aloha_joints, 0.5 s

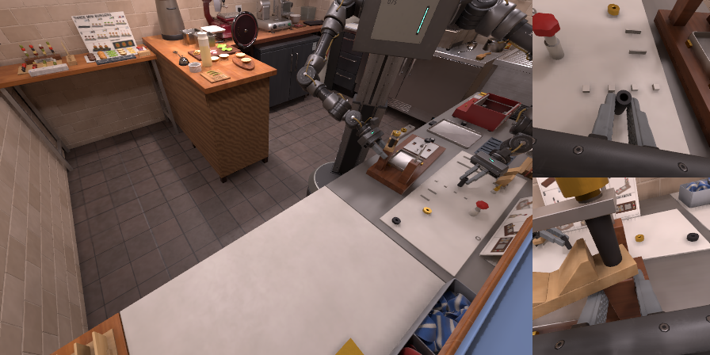R joints 40 16 -78 80 -7 -8 44, 549 99 977, 42 83 -37, 89 -45 0, 32. L joints 60 63 -123 79 17 18 -111, 505 434 915, 53 -55 -64, -72 -70 0, 17. Torso joints 936. Base. Camera 1437 -86 1580, -65 -27 -71, -39 92 0
[1.047, 1.099, -2.152, 1.376, 0.296, 0.320, -1.942, 0.15, 0.702, 0.276, -1.355, 1.402, -0.123, -0.143, 0.765, 0.29, 0.936, 0.000, 0.000, 0.000]

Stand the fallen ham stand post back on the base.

[1.029, 1.088, -2.146, 1.357, 0.307, 0.324, -1.937, 0.00, 0.702, 0.278, -1.354, 1.405, -0.124, -0.143, 0.768, 0.20, 0.936, 0.000, 0.000, 0.000]
